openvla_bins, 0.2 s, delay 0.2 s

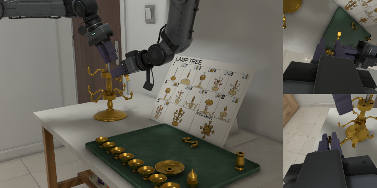R -91 -76 1154, -74 25 63, 59 -21 78, 11. L -115 -133 1210, 43 89 16, 74 -24 -63, 25. Base. Camera 450, -2 -97 -25

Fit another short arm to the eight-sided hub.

122 130 133 128 128 128 0 128 128 128 128 128 128 68 128 128 128
